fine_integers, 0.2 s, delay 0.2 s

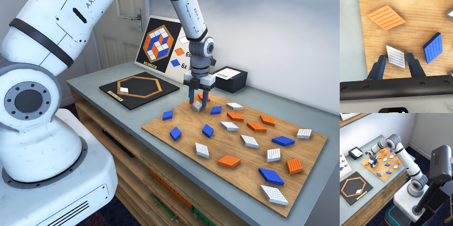R 609 51 33, -1 0 -100, 24 -97 0, 45. Base. Camera 36 -431 466, 55 63 -54, 74 -67 -2
60930,5116,3326,-31184,-3771,89,4531,0,0,0

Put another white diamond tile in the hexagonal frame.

60865,5060,2997,-31189,-3778,65,4531,2,-2,2
